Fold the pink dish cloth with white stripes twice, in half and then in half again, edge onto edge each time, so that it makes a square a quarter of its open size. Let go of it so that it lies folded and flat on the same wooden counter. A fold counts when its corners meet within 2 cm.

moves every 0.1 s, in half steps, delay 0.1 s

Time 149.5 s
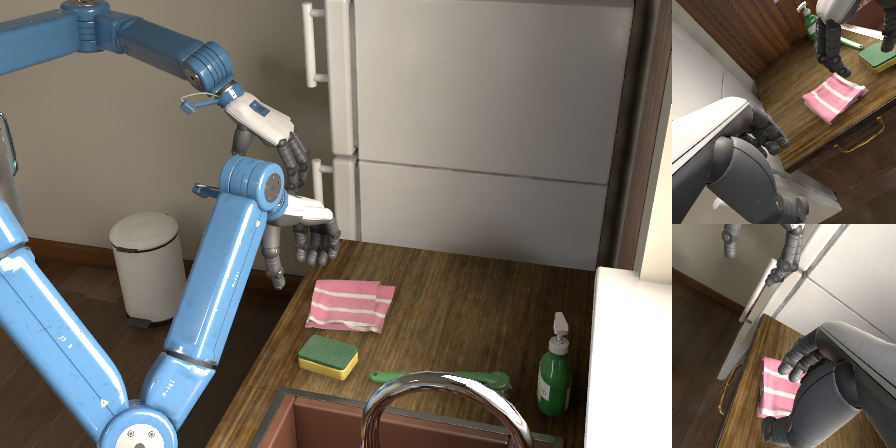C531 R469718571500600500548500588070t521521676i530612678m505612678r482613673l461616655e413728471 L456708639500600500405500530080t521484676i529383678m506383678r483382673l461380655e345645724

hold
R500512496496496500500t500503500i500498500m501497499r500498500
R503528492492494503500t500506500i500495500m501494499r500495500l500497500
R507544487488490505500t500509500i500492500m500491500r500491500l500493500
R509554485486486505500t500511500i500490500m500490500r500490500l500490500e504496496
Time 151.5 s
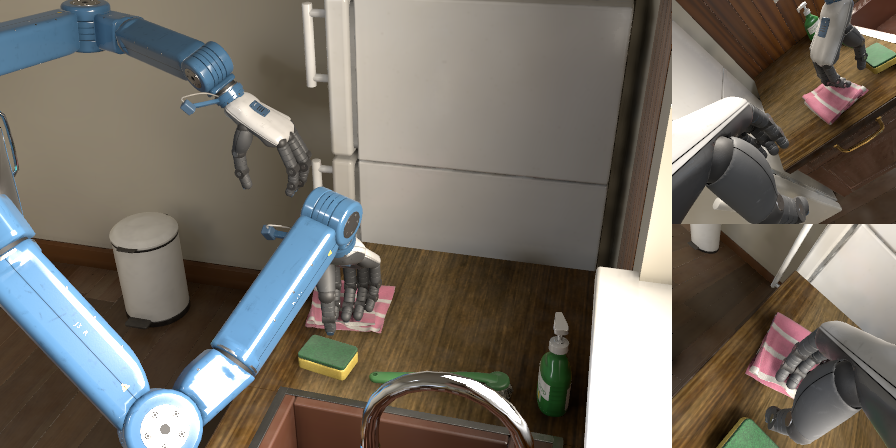C531 R490743563494597478522523595040t521536676i530597678m505597678r482598673l461601655e424720471 L456708639500600500405500530080t521484676i529383678m506383678r483382673l461380655e345645724

R533498493
R531498493
R532496495
R532496495
R531498493
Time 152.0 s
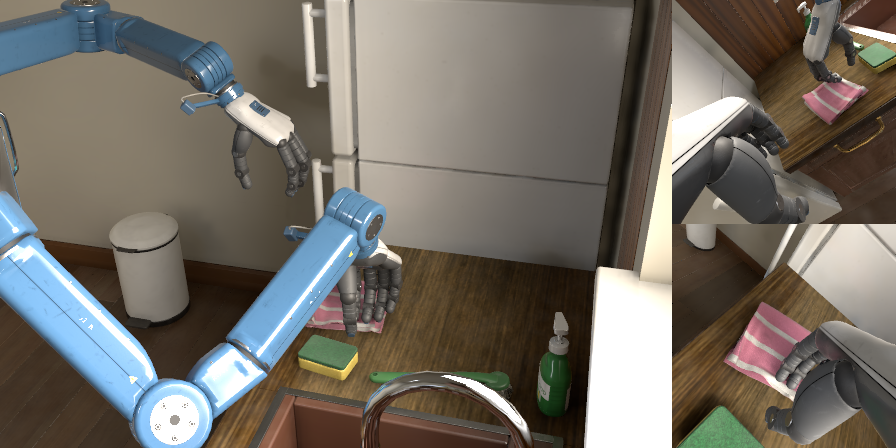C531 R499743561494597478522523595040t521536676i530597678m505597678r482598673l461601655e428717474 L456708639500600500405500530080t521484676i529383678m506383678r483382673l461380655e345645724

R522490496
R512480497m500501500r500501500
R508464499
R506452497502504498500t500498500i500502500m500502500r500502500l500502500
R494440497508508497500t500495500i500505500m500505500r500504500l500505500
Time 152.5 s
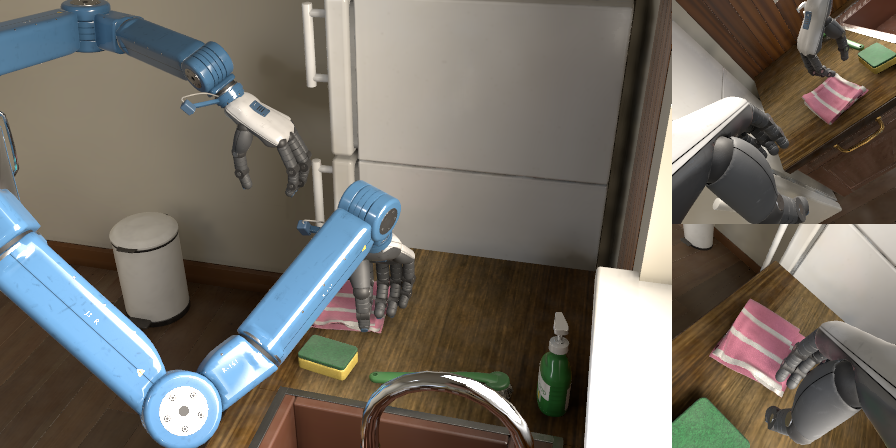C531 R504736560495598479524522595042t521535676i530598678m505598678r482599673l461601655e431714475 L456708639500600500405500530080t521484676i529383678m506383678r483382673l461380655e345645724

R479436492512512497500t500498500i500502500m500502500r500502500l500502500
R469438489514514495500t500496500i500504500m500504500r500504500l500504500
R461446490514514495500t500498500i500502500m500501500r500502500l500502500e477516486
R455454494512516497500t500495500i500505500m500505500r500505500l500505500
R454458499508516499500t500498500i500501500m500501500r500501500l500501500
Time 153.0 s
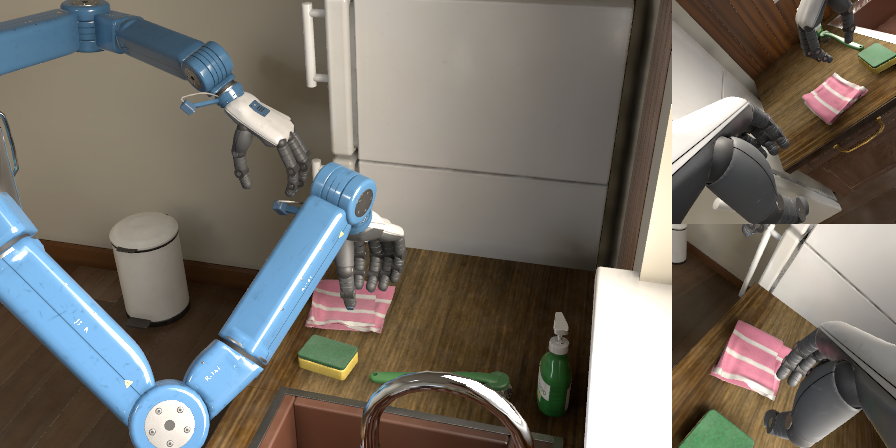C531 R496721559498600491537509593052t521530676i530604678m505604678r482605673l461607655e426717469 L456708639500600500404500530080t522484676i529383678m506383678r483382673l461380655e345645724

R448462503504514500500t500496500i500504500m500504500r500504500l500504500
R440464506504514500500t500498501i500501500m500501500r500501500l500502500
R435468511506516497500t500495501i500505500m500505500r500504500l500505500
R431472513506514497500t501499500i500501500m500501500r500501500l500501500
R433478515504512500500t501496500i500504500m500504500r501504500l500504500
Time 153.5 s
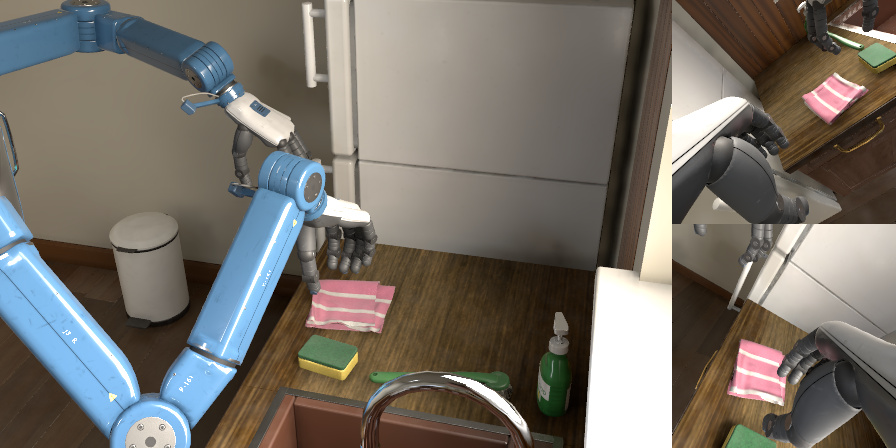C531 R481712560500600498550502587063t521525677i530608678m505609678r482609673l460612655e419721466 L456708639500600500405500530080t522484676i529383678m506383678r483382673l461380655e345645724

R443484514502510500500t500499500i500501500m501500500r501501500l501500500e485518514
R459492510502506500500t500496500i500504500m500504500r500504500l501504500e489516515
R475496507502504502500t500494500i500506500m500506500r500506500l500506500
R486498503500502502500t500493500i500507500m500507500r500507500l500507500
hold
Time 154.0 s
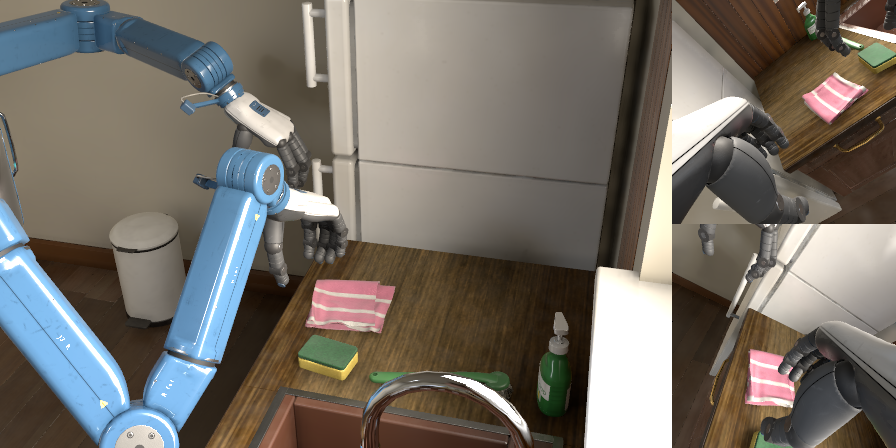C531 R472710563501600500556500583076t521518677i530615678m505615678r482616673l461619655e416725468 L456708639500600500405500530080t521484676i529383678m506383678r483382673l461380655e345645724

hold
hold
R508498503500496500500t500504500i500498500m500498500r500498500
R525500508500492500500t500507500i500495500m500495500r500495500l500496500
R545508512500484500500m500495500l500493500
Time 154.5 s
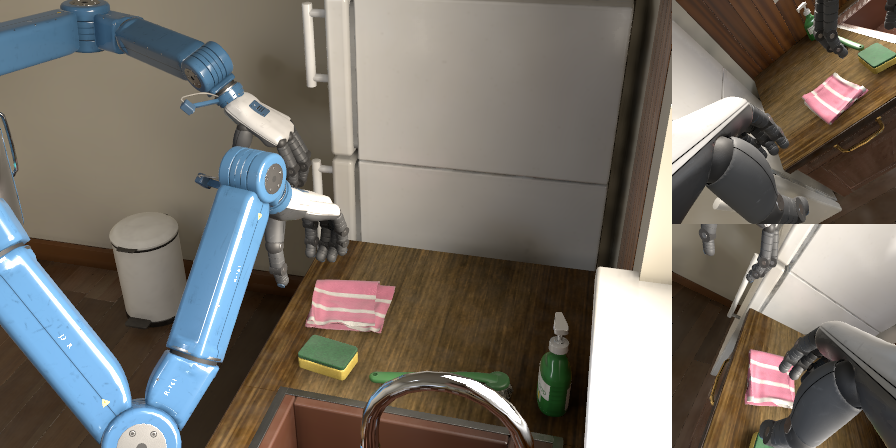C531 R474711563500600500553500585074t521520677i530615678m506615678r483615673l461620655e418724469 L456708639500600500405500530080t522484676i529383678m506383678r483382673l461380655e345645724

R562518516502478500500t500504500i500495500m500495500r500495500l500491500
R572526519502474500500t500504500i500495500m500495500r500495500l500497500
R572534517504472500500t500501500i500499500m500499500l500497500
R568544513504470498500t500505499i500497499m500498499e520492522
R561550508504470498500t500501500i500498500m500498500
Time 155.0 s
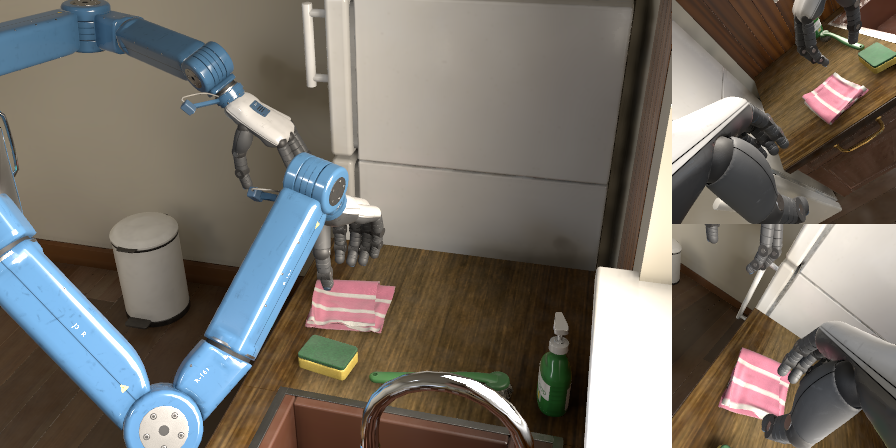C531 R493719568499600500529500596062t521525677i530609678m506609678r483609673l461611655e425719473 L456708639500600500405500530080t521484676i529383678m506383678r483382673l461380655e345645724

R553552505504472498500t500503500m500498500
R546556501504474498500t500499500
R538564500504478496500
R530566497504484496500
R518554496502490498500
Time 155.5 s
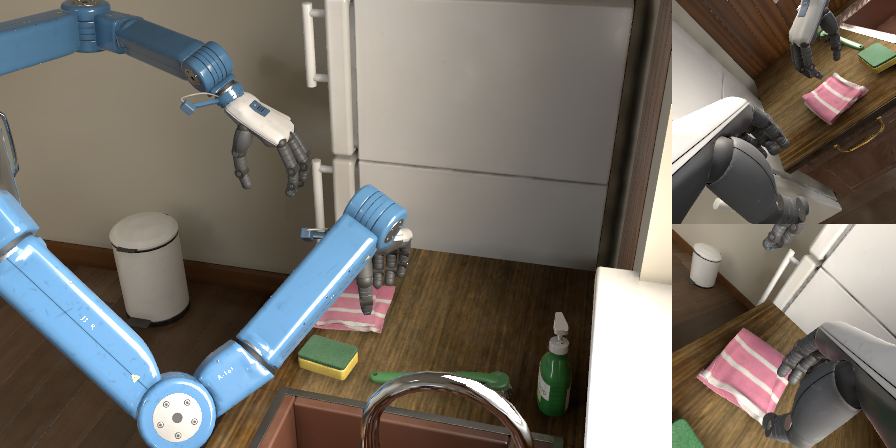C531 R506736569499600502507498600060t521526676i530607678m506607678r483608673l461611655e428718476 L456708639500600500405500530080t521484676i529383678m506383678r483382673l461380655e345645724

R508534495500494498500
R502514498
hold
hold
R496498500
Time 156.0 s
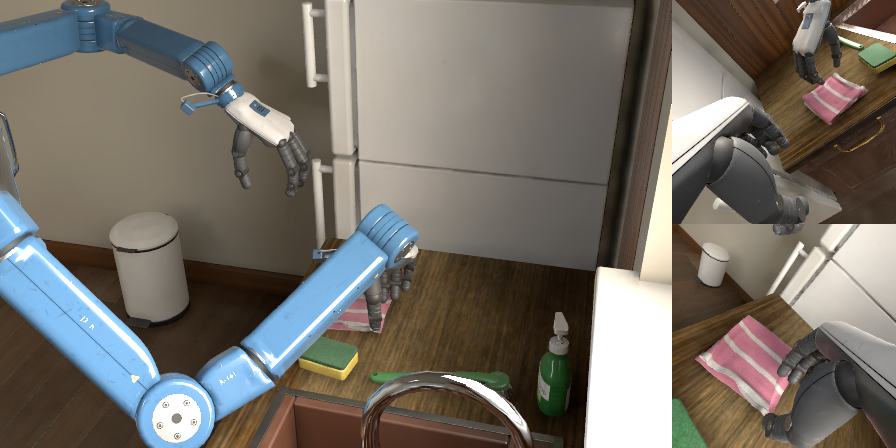C531 R507741568500600502504498600060t521526676i530607678m506607678r483608673l461611655e428718476 L456708639500600500405500530080t521484676i529383678m506383678r483382673l461380655e345645724

R498508500
R498518502502500500500
R498522502
R498520502502500498500
R498514500
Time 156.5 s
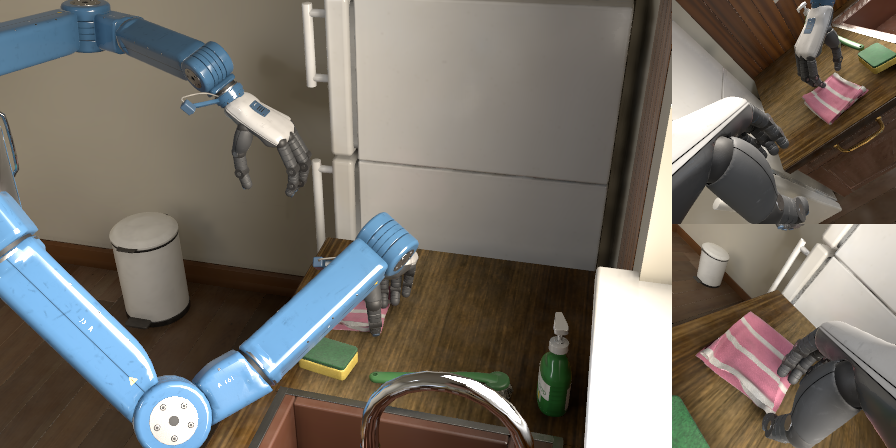C531 R507746569500600503504497600060t521526676i530607678m506607678r483608673l461611655e426720476 L456708639500600500405500530080t521484676i529383678m506383678r483382673l461380655e345645724

R496508500
R496504500
R496506500
hold
hold
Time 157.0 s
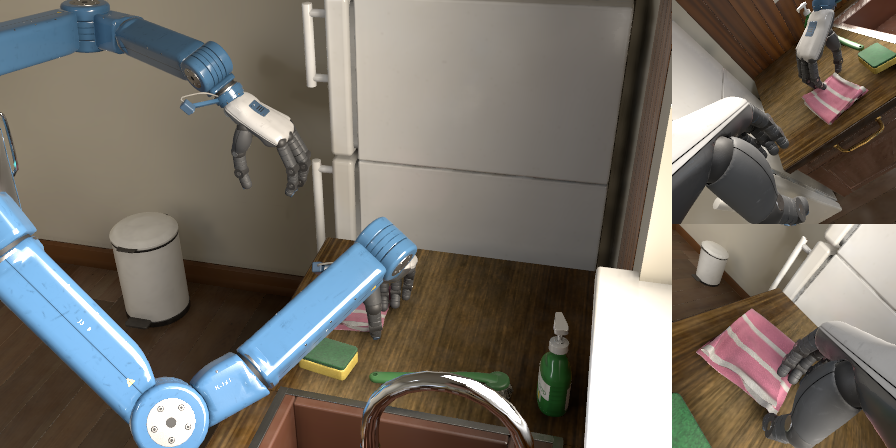C531 R507747568501600503504497600060t521526676i530607678m506607678r483608673l461611655e426720475 L456708639500600500405500530080t521484676i529383678m506383678r483382673l461380655e345645724

hold
R496504502t500502500i500498500m500498500r500497500l500498500
R496504504t500503500m500499500r500494500l500495500
R497504506t501508499i500496499m500498499r500494500l500494500
R497504508t501513498i500494499m500497499
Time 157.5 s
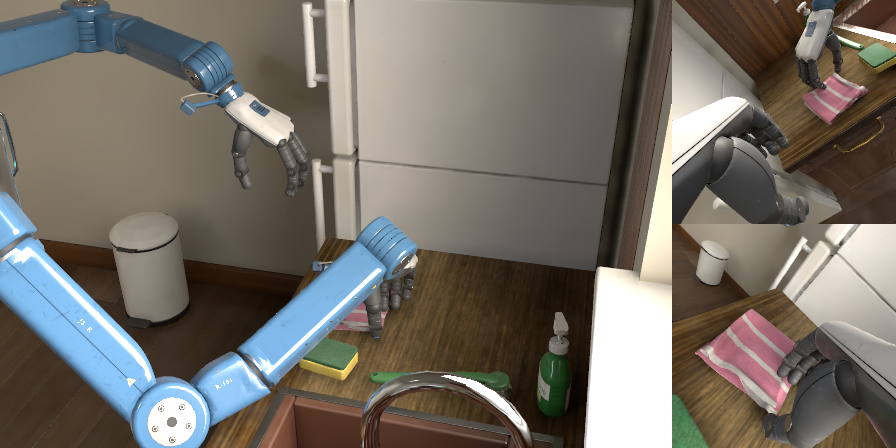C531 R507747569501600503504497600057t521527676i530605678m506606677r483603673l461606655e426720476 L456708639500600500405500530080t521484676i529383678m506383678r483382673l461380655e345645724

R497504508t501512498i500494499r500498500
R497504508t500509499i500495500m500497500r500498500l500498500
R497502506t500505500i500495500m500497500r500497500l500497500
R497502506t500504500i500496500m500497500r500496500l500496500
R497502506t500504500i500496500m500497500r500496500l500496500
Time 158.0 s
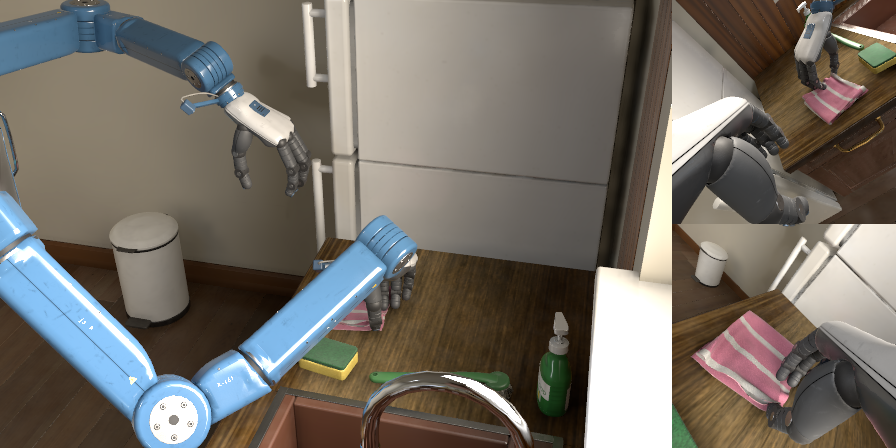C531 R508747571500600504504496600037t522541675i530598677m506600677r483599673l461601655e426720477 L456708639500600500405500530080t521484676i529383678m506383678r483382673l461380655e345645724

R497502506t500504500i500496500m500497501r500496500l500496500
Rt500504500i500496500m500497501r500497500
Rt500504500i500496500m500497500r500497500l500497500
Rt500504499i500495499m500496499r500496500l500496500
Rt500504499r500496500l500496500
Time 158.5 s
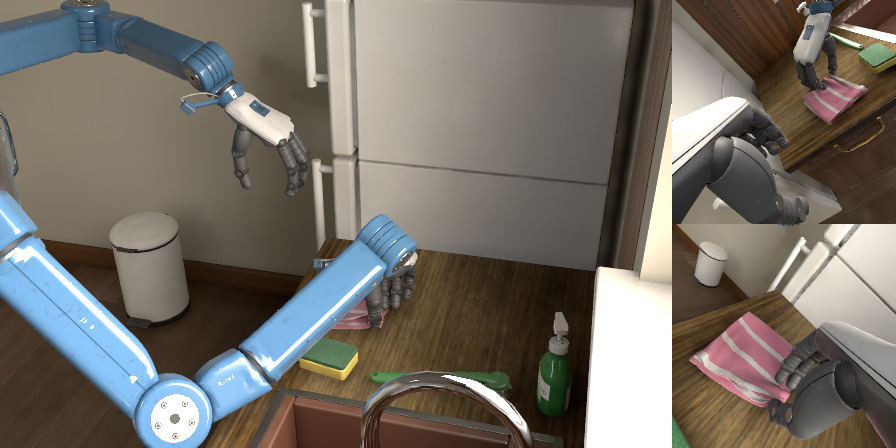C531 R508747572501600504504496600025t523547675i530592677m506595677r483593673l461596655e426720478 L456708639500600500405500530080t521484676i529383678m506383678r483382673l461380655e345645724

Ri500496500m500497500
Rl500498500
Rr500498500
Rt499500501l500498500
R496500498t499496501i500501500m500501500r500501500l500501500
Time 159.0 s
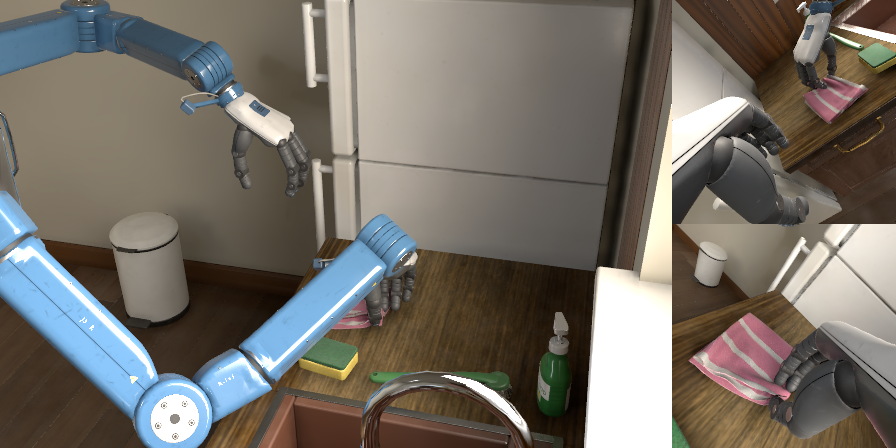C531 R508747572501600504504496600020t522549674i530590677m506592677r483589673l461592655e426720478 L456708639500600500405500530080t522484676i529383678m506383678r483382673l461380655e345645724

R496498496t499492502i500503501m500502501r500504500l500504500
R497492494t499487502i500508501m500506501r500510500l500510500
R498482496t500492502i500504501m500502501r500505500l500505500
R496460502t500493501i500506501m500504501r500505500l500505499
R497440508t500498500i500501500m500501500r500501500l500501499
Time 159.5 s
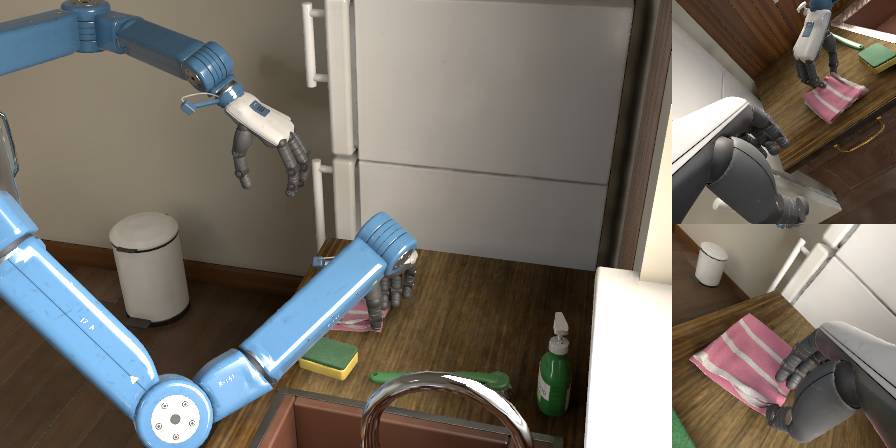C531 R507743571501600503504497600038t521537677i530596678m506596678r483597673l461600655e427719477 L456708639500600500405500530080t521484676i529383678m506383678r483382673l461380655e345645724

R503436512498502500500t500496500i500504500m500504500r500504500l500504500
R510444515498504500500t500499500i500499500m500500499r499500500l501500500
R516452517t500497500i500503500m500503500r500503500l500503500
R520460518500502500500t500499500i500501500m500501500r500501500l500501500
R522468518500504500500t500496500i500505500m500504500r500504500l500505500
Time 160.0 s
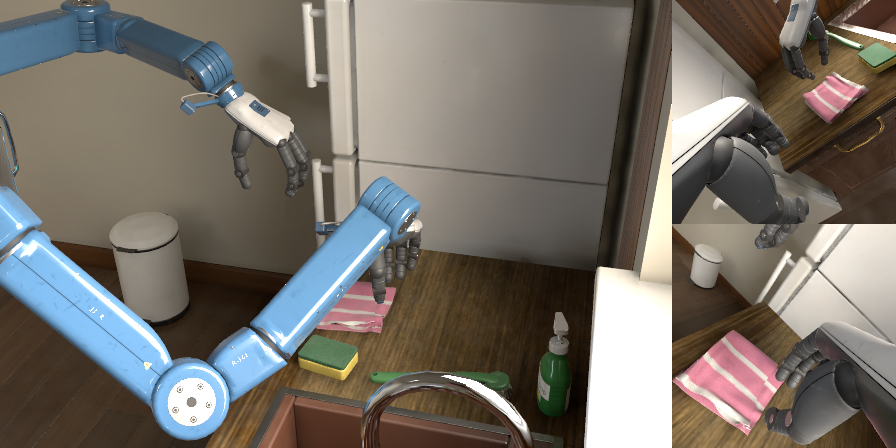C531 R511729575501600502506498600045t521533677i530600678m506600678r482601673l461604655e435714481 L456708639500600500405500530080t521484676i529383678m506383678r483382673l461380655e345645724

R522474518t500499500i500501500m500501500r500501500l500501500
R518480514t500496500i500503500m500504500r500504500l500503500
R513486509t500494500i500505500m500506500r500506500l500505500
R507490505502502500500m500505500
hold
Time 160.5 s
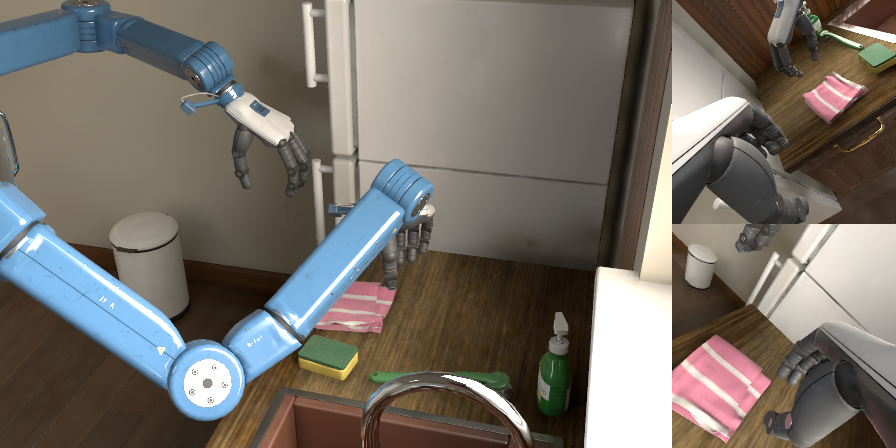C531 R516725578500600503508497600058t521527677i530606678m506607678r482608673l461610655e439710486 L456708639500600500405500530080t522484676i529383678m506383678r483382673l461380655e345645724

hold
R496498498
hold
hold
R486502501496496498500t501505500i500495500m500497500r500496500l500496500
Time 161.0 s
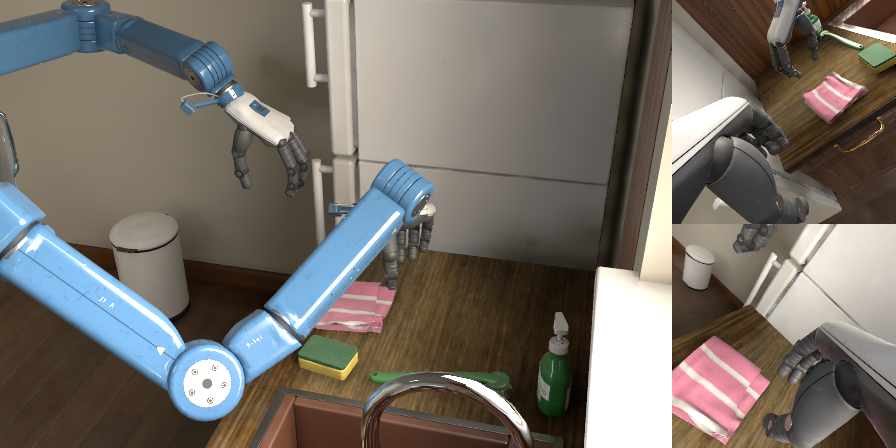C531 R516725578500600503508497600060t521526677i530607678m506607678r482608673l461611655e439711486 L456708639500600500404500530080t521484676i529383678m506383678r483382673l461380655e345645724

R474506503494492499500t501509500i500492500m500493500r500492500l500493500
R462512504490486499500t500511500i500489500m500490500r500490500l500490500
R454518505486482499500t500511500i500489500m500489500r500489500l500490500
R452524503486482499500t500510500i500493500m500490500r500489500l500489500
R458526500486482501500t500503500i500494500m500495500r500494500l500495500
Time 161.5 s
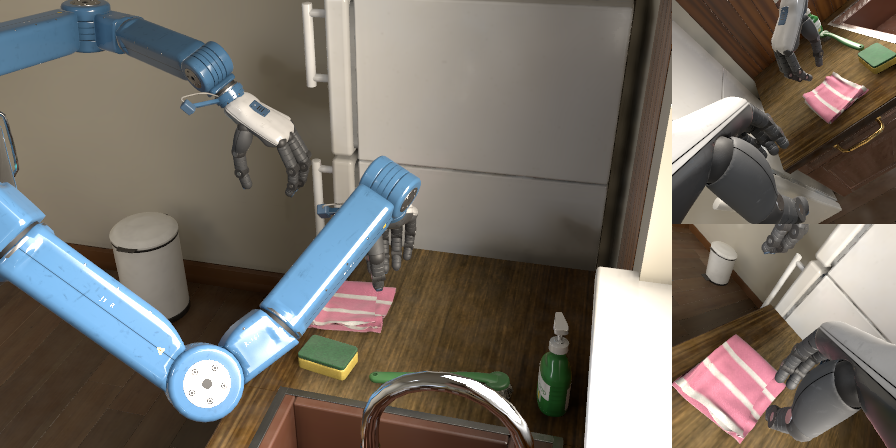C531 R506730578502600493496507600031t522541677i530593678m506593678r482594673l461596655e438711485 L456708639500600500405500530080t522484676i529383678m506383678r483382673l461380655e345645724

R468530497484480502500t500503500m500496500r500496500l500496500
R476532496484480500500t500502499i500497499m500499500e506498519
R483540494484482500500t500507498i500496498m500498499
R489544489484486500500t500501500i500499500m500499500
R499532470488492499500t500501500i500499500
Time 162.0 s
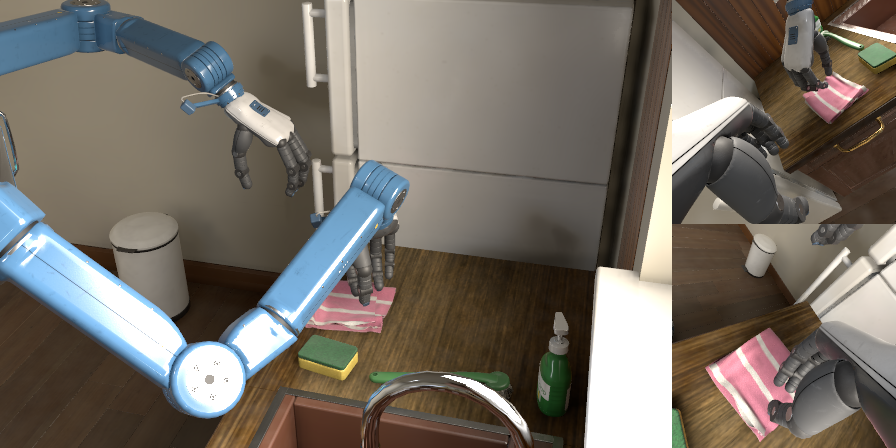C531 R501740576505598478479522595020t522546676i530587677m506589677r482590673l461593655e438711486 L456708639500600500405500530080t522484676i529383678m506383678r483382673l461380655e345645724

R507516449496496498500t500505499i500497500m500498500
R512506437t500499500i500501500m500499500
R515504434500500500500t500497501
R513502448
R509502467
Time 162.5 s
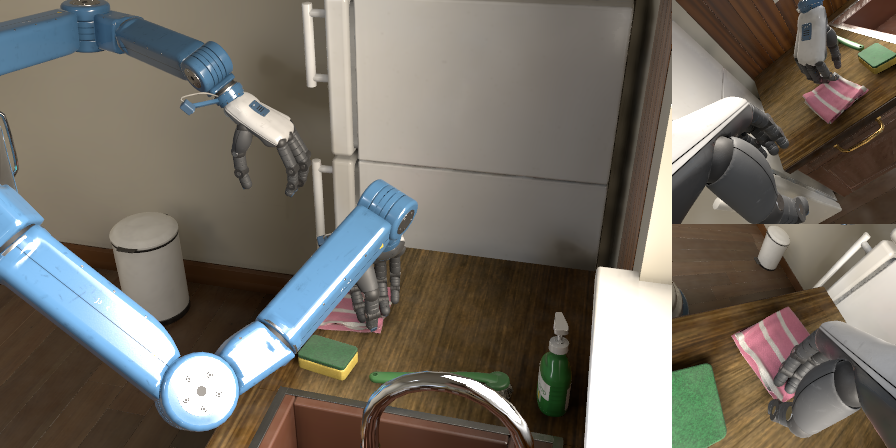C531 R505743561506597477477524594023t522544676i530588678m506588678r482590673l461592655e437709476 L456708639500600500404500530080t522484676i529383678m506383678r483382673l461380655e345645724

R503502486
R500504496
hold
R496502500
hold
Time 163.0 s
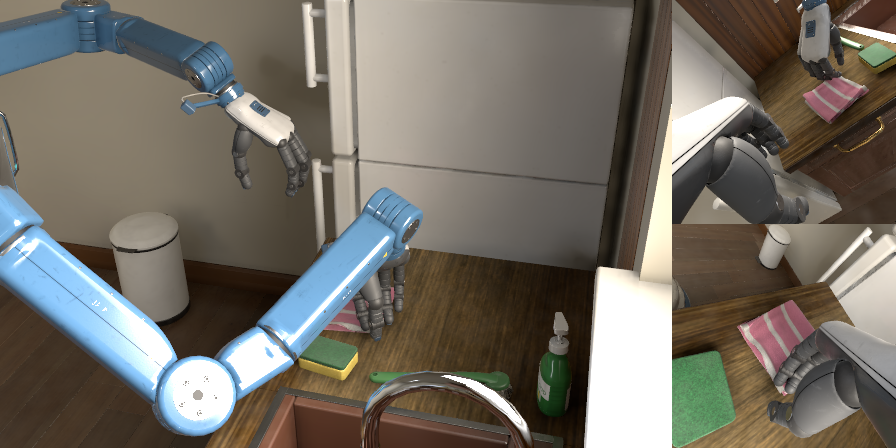C531 R505745559506597476477524594023t522544677i530588678m506588678r482590673l461592655e436709475 L456708639500600500405500530080t521484676i529383678m506383678r483382673l461380655e345645724

R498496500
R498484500
R498472500
R498456502
R497446506502504500500
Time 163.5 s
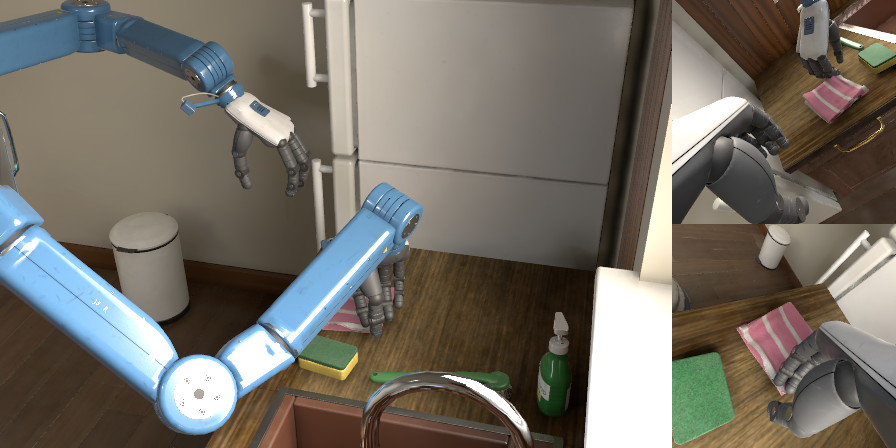C531 R506740559506597476477524594023t522544677i530588678m506588678r482590673l461592655e438708475 L456708639500600500405500530080t521484676i529383678m506383678r483382673l461380655e345645724

R494452525508512501500
R493466547512518503500
R489478569514520503500
R486484582514522501500
R482490582512522499500e491528553
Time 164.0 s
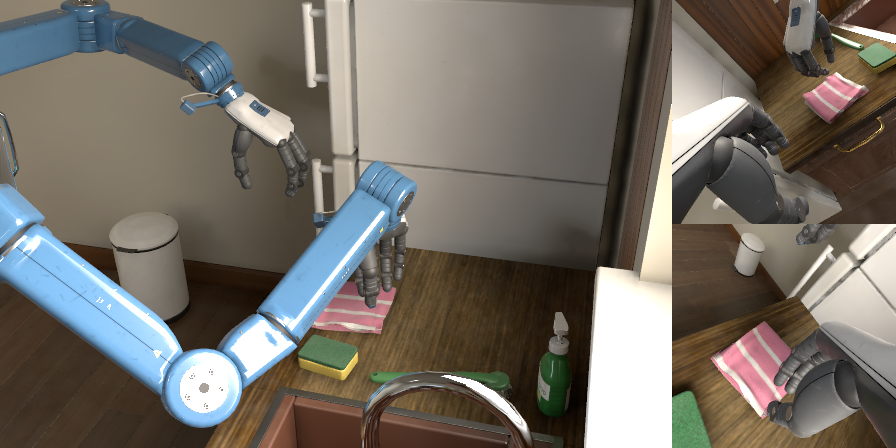C531 R504732573501599486493514599023t522544677i530588678m506588678r482590673l461592655e438710482 L456708639500600500404500530080t521484676i529383678m506383678r483382673l461380655e345645724

R478494579512520499500
R475498575512518499500
R475502571510516499500
R475504567510514497500
R476504559508512497500
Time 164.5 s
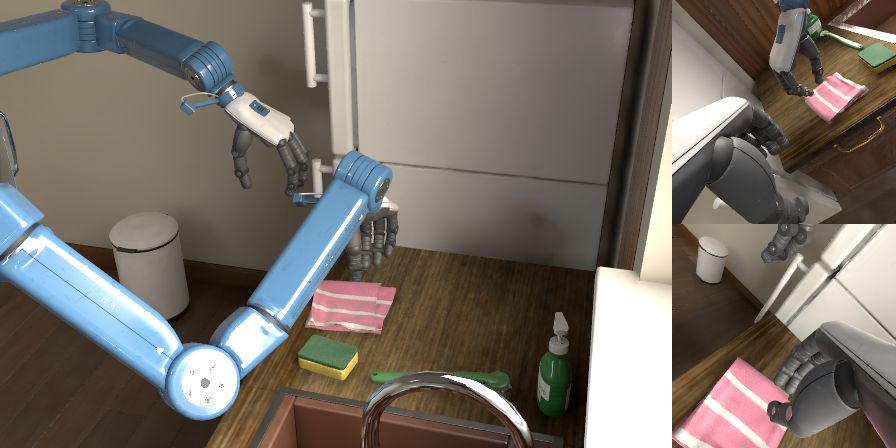C531 R498732594499600495510505599023t522544677i530588678m506588678r482590673l461592655e434717493 L456708639500600500405500530080t522484676i529383678m506383678r483382673l461380655e345645724

R482504540506510497500
R488502525506506499500
R493500511
hold
hold
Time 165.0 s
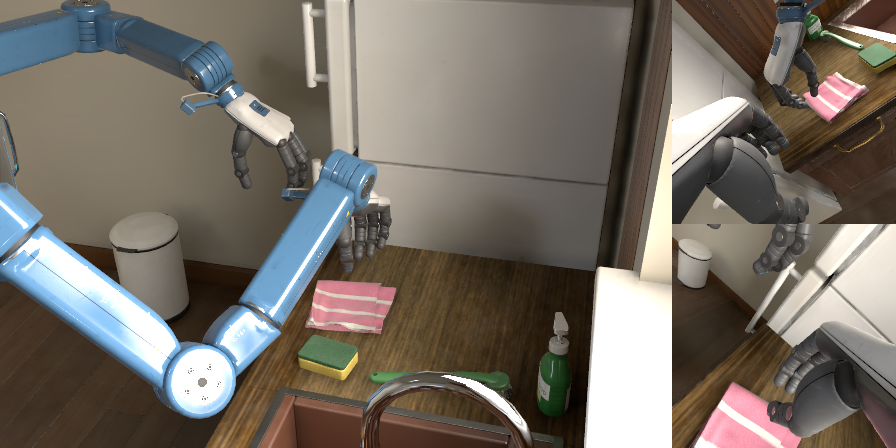C531 R496732600500600499514502599023t522544677i530588678m506588678r482590673l461592655e432719496 L456708639500600500405500530080t521484676i529383678m506383678r483382673l461380655e345645724

hold
hold
R498504498
R498514496498500500500
R498528496
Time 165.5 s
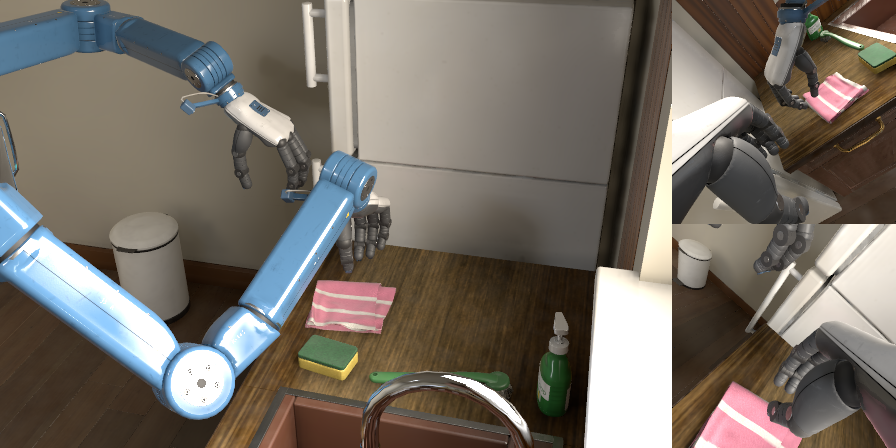C531 R496734600500600498514502599023t522544677i530588678m506588678r482590673l461592655e432720495 L456708639500600500405500530080t521484676i529383678m506383678r483382673l461380655e345645724

R498538496498500500500
R498542496496500500500
R498542498
R498538498
R496534498
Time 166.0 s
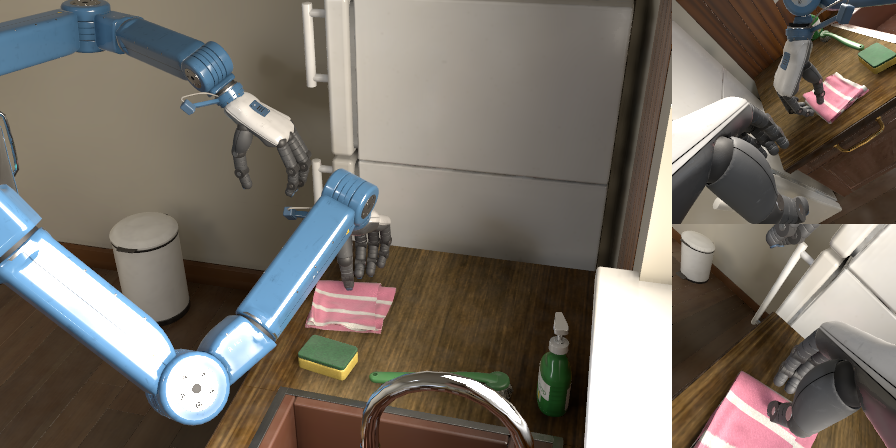C531 R496745599499600496514504599023t522544677i530588678m506588678r482590673l461592655e429722494 L456708639500600500405500530080t521484676i529383678m506383678r483382673l461380655e345645724

R498522498500502498500
R498516498
R498512498t500501500
R498510498i500501501
R498508498
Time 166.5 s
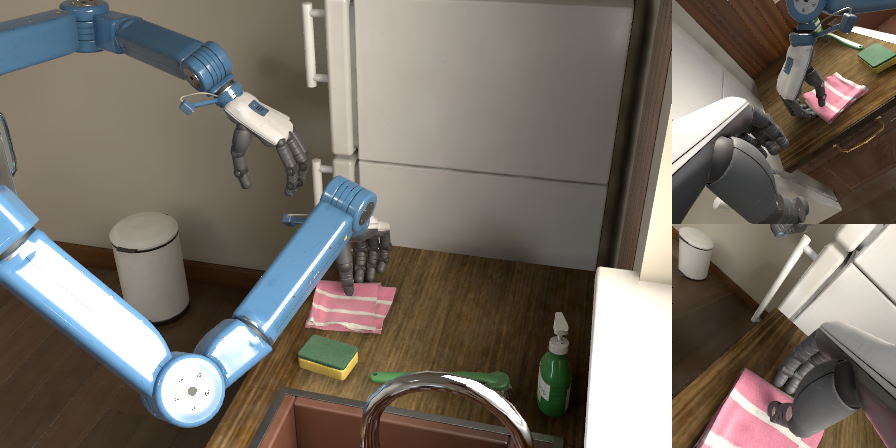C531 R496747599500600496515504599023t521544677i530587677m506588678r482590673l461592655e428723494 L456708639500600500405500530080t521484676i529383678m506383678r483382673l461380655e345645724

R498506498i500502501
hold
Ri500503501
R498504498
Ri500503501
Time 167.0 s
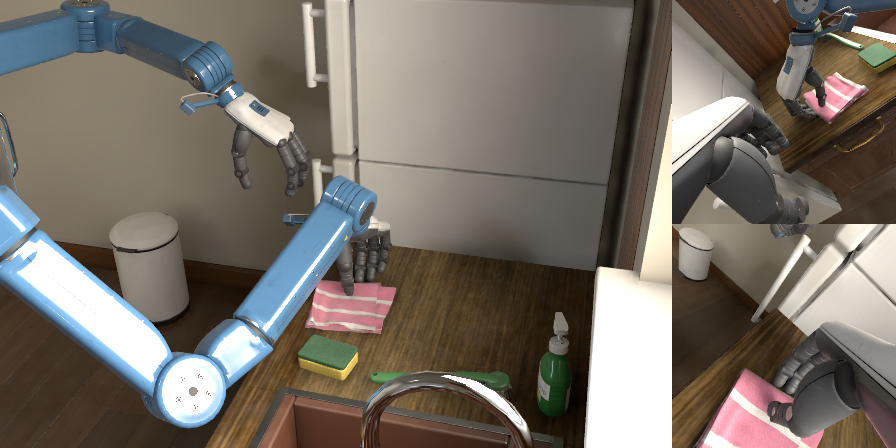C531 R496746599500600496515504599023t521544677i530587678m506588678r482590673l461592655e428723494 L456708639500600500405500530080t521484676i529383678m506383678r483382673l461380655e345645724

Ri500503501
Rt500501500
Ri500504501
Rt500504500i500497500m500497500r500495500l500496500
R498506502500500500500t500505500i500495500m500495500r500494500l500495500
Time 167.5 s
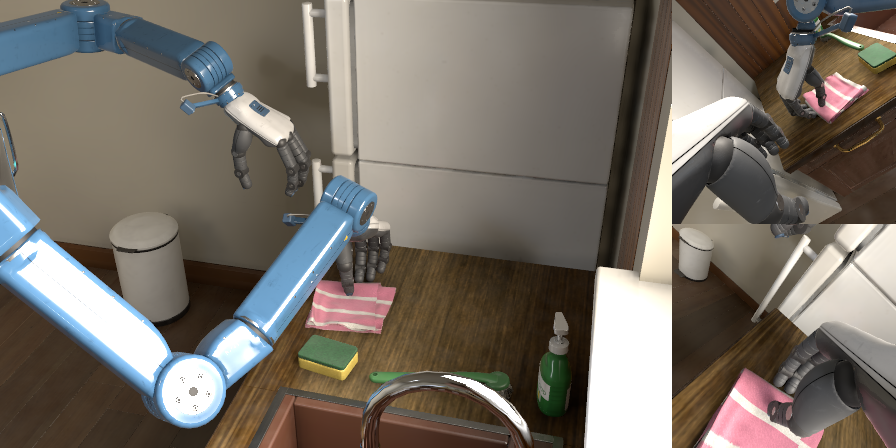C531 R496746599500600496515504599022t521545677i530587678m506588678r482588673l460591655e428723494 L456708639500600500405500530080t521484676i529383678m506383678r483382673l461380655e345645724

R498506504t500505500i500495500r500494499l500495500
R498506504t500506500i500494500m500495500r500494499l500495500
R499506506t500503500i500494500m500495500r500494500l501495500
R499506506t500501499i500494500m500495500l501495500
R499506506i500494500m500495500r500495500l500495500
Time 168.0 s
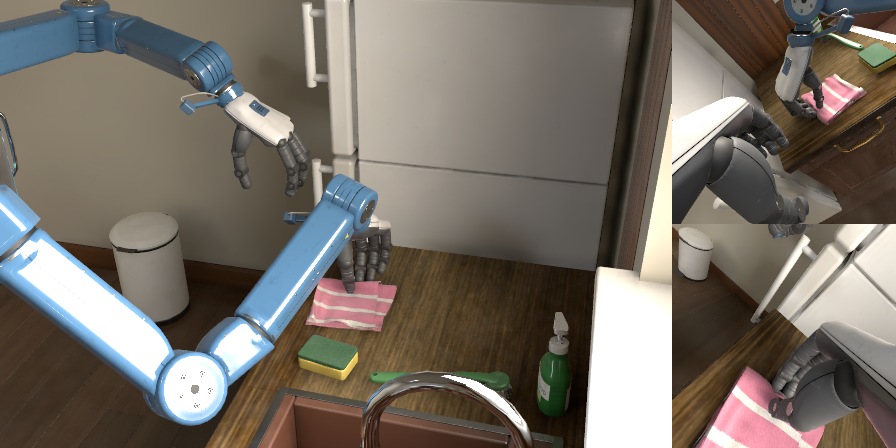C531 R496746601500600496515504599010t521547677i530579678m506579678r482578673l461583655e429722495 L456708639500600500405500530080t522484676i529383678m506383678r483382673l461380655e345645724

R497506506i500494500m500495500r500494500l500495500
R496504504i500494500m500495500l500495500
Ri500495499m500495500r500495500l500495500
R498506500t501502500m500494500l500495500
R498506500502500500500t501506499m500499499
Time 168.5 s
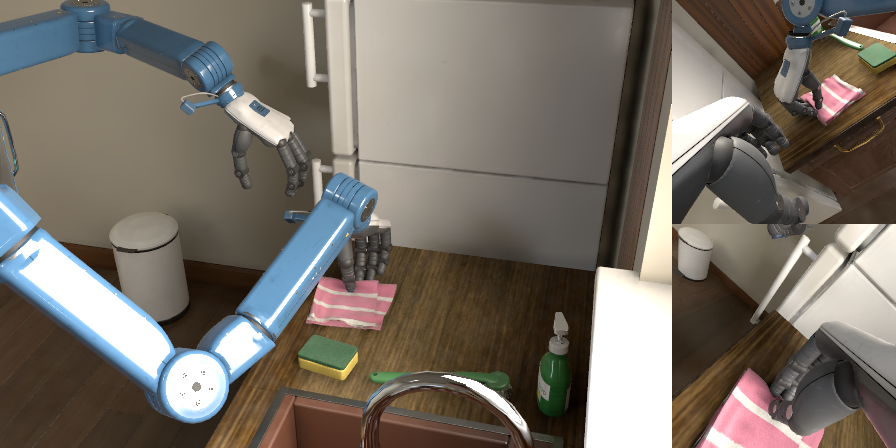C531 R496747602500600496515504599004t520546677i530570678m506572679r482571673l461575655e429722496 L456708639500600500405500530080t521484676i529383678m506383678r483382673l461380655e345645724

Rt502511498i500496499m500499499
Rt502516496i499493498m500498498
Rt502515496
Rm500497499
R496506498t502514496
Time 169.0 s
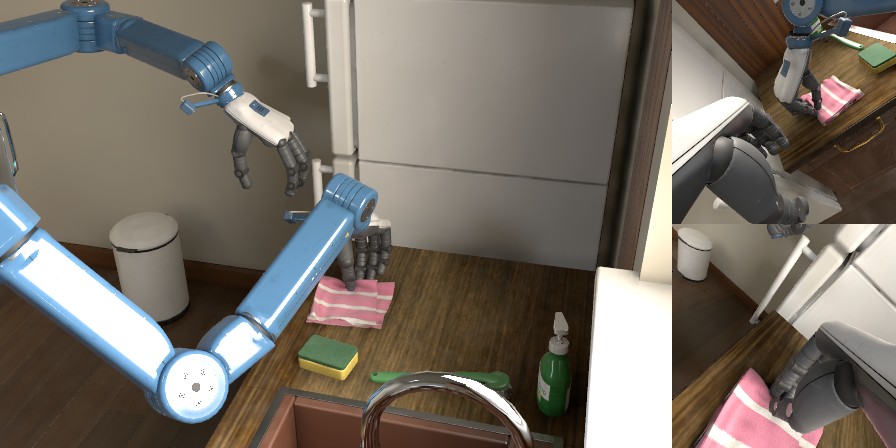C531 R496747602500600496515504599000t521549676i529569677m506570677r482570673l461573655e429722496 L456708639500600500405500530080t521484676i529383678m506383678r483382673l461380655e345645724

R498498500
R498496500i500494498
R496490500504500500500
R496478498506500499500
R498468500506500499500
